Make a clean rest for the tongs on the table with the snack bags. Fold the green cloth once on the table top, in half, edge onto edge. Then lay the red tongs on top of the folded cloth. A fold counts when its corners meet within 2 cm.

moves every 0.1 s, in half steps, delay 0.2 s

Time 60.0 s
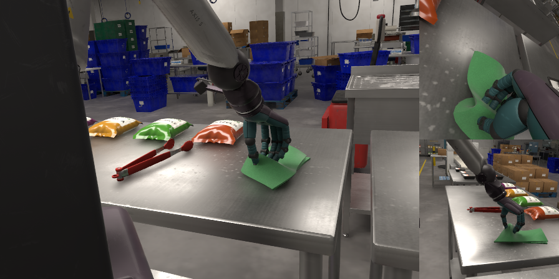C516 R524565434500600500569500573016t517528624i522560625m504558624r487557623l472557609e466447370

Rt501527491i498483494m500492498l500497500
Rt501522493i498485495m501494498r500495499l500497500
Rt500518495i498488496m501495499r500494499l500497500
Rt500515497i499490498
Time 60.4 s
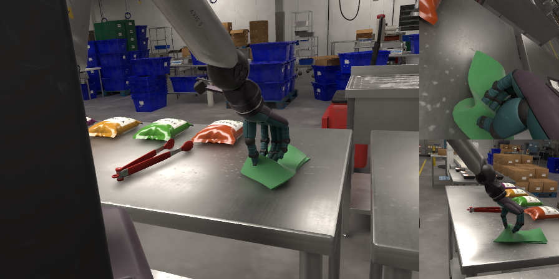C516 R524565434500600500568500573016t516527625i522559626m504556625r487554622l472554609e466447370

R499496497t500513498i500491498m500497500
R497482496t499512498i500492498l500499500
R494460494t499508498r501496499l500498500
R489442492t499505498i500497499
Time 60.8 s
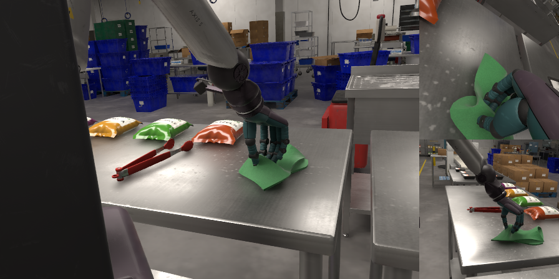C516 R524564434500600500568500573008t517530625i521554625m504553625r487552623l472551609e466447369

R474434489t499504499
R460436485
R449442481t499504500
R441446479i500498500
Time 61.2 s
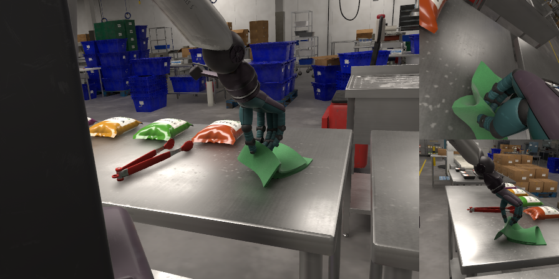C516 R520554432500600500569500573008t516530624i521554625m504553625r487550622l472550609e457444364

R442452480t499503500m500500501
R445458484r500498499
R456466485t499503499i500496499m500499500l500499500
R465472490t499504499
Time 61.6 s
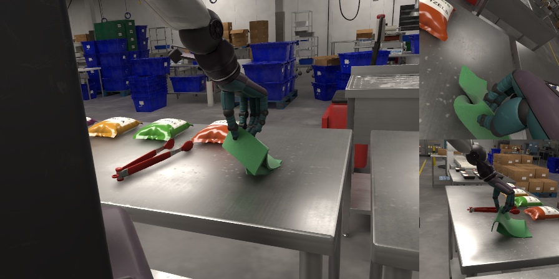C516 R511546429500600500569500573008t516531625i521554626m504553625r488549622l472550609e448441355

R475482491
R487490495
hold
hold
